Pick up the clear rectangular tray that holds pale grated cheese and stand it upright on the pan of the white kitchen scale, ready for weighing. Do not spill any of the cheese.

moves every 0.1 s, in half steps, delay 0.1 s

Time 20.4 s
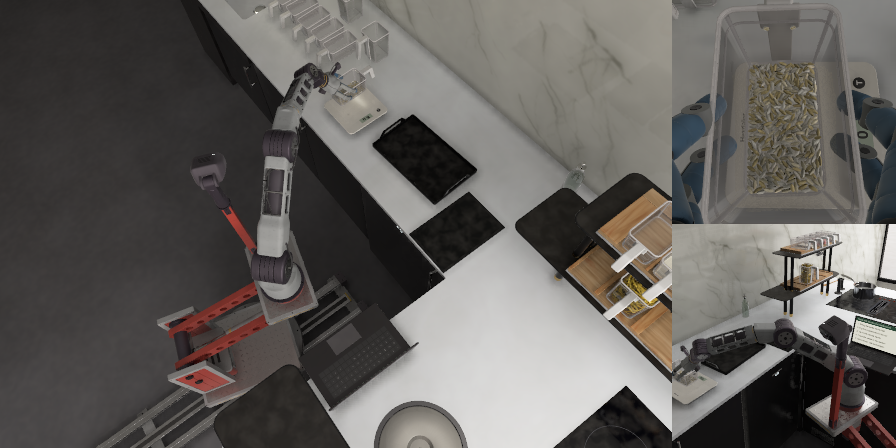C564 R460912611551576539560500420080t518451647i518546647m482545647r482453647e410848495

R507564490500504500500i500467494m500469494r500533495
R505562491t500517499i500469495m500470495r500531495
R501550494i500470495m500472495
R499532497t500516500i500471496m500473496r500530496
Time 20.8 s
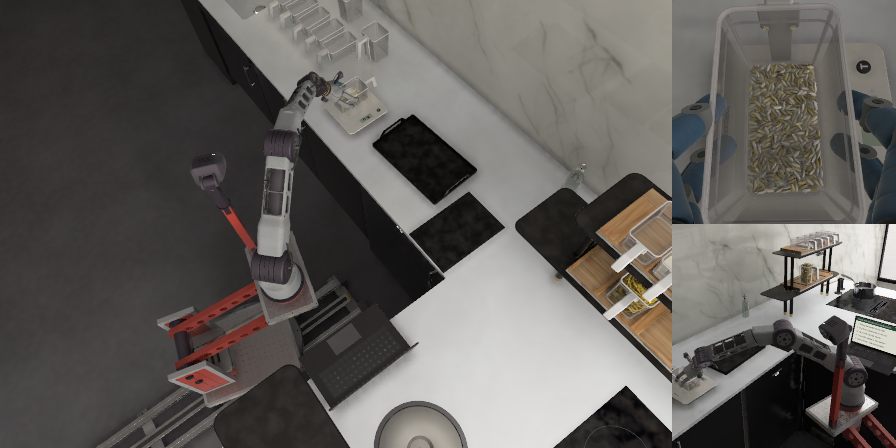C564 R461925609552577538559500419080t518451647i518546647m482545647r482453647e411850496

R500520500r500529496
R500508500t500515499i500472496
hold
hold
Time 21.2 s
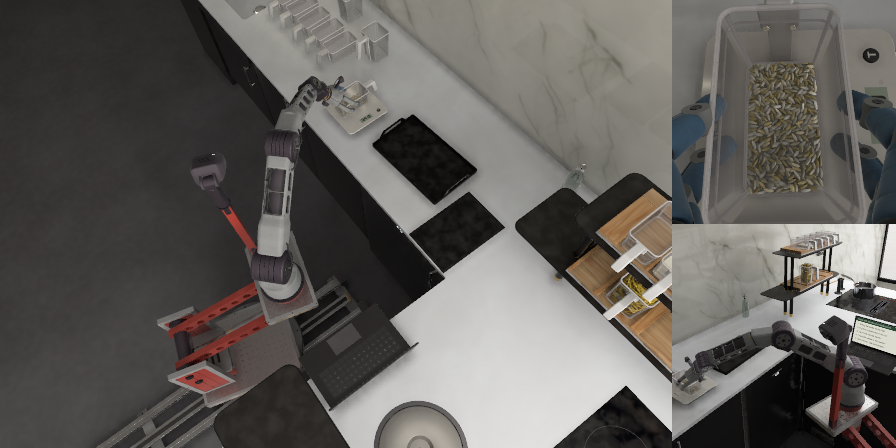C564 R461929609552577538559500419080t518450647i518547647m482545647r482453647e411851497

R502502501t500511500i500479498m500480498r500522498
Rt500504500i500493500m500493500r500508500
Rt500499500i500501500m500501500r500499500
hold
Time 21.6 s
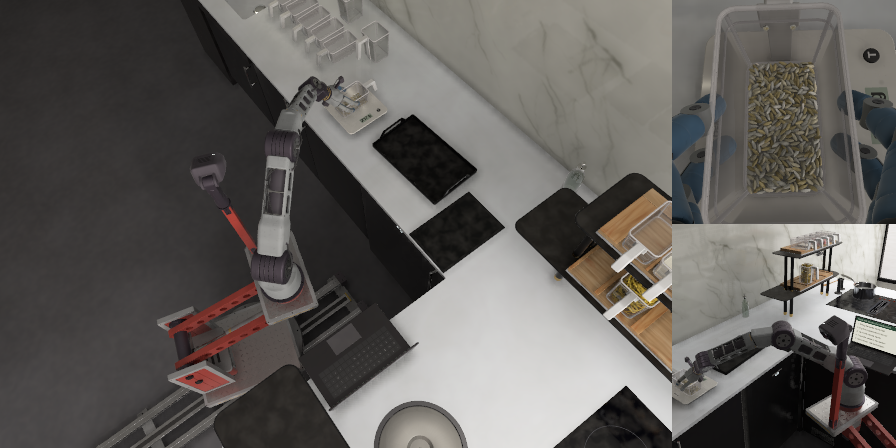C564 R461929609552577538559500419082t518450647i518547647m482546647r482452647e411851497

Rt500499500
R500502500i500501500m500501500r500499500
Rt500497500i500503500m500503500r500498500
Rt500494500i500507500m500509500r500493500
